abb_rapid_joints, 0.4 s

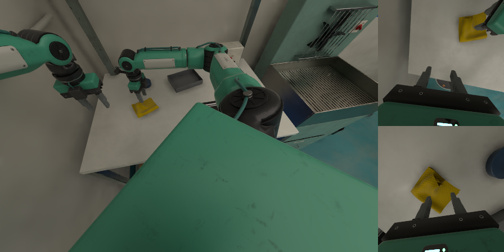R joints 67 55 -72 95 79 -89 10, 603 -347 65, -1 3 -100, 47 -88 -3, 49. L joints 114 -4 -113 78 120 -73 31, 564 -135 216, 0 0 -100, -67 -74 0, 50. Torso joints 659. Camera 95 -60 585, 30 -44 -85, -83 -56 0
T_ROB_R: MoveAbsJ [67.3,54.9,-72.1,95.5,78.8,-89.4,10.2], vmax, fine, tool0;
T_ROB_R: g_MoveTo 49.3;
T_ROB_L: MoveAbsJ [114.4,-4.1,-113.1,78.3,119.9,-72.8,30.8], vmax, fine, tool0;
T_ROB_L: g_MoveTo 49.6;
Set_torso [658.6];

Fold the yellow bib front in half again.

T_ROB_R: MoveAbsJ [65.9,55.8,-70.5,95.9,78.5,-88.7,25.8], vmax, fine, tool0;
T_ROB_R: g_MoveTo 37.3;
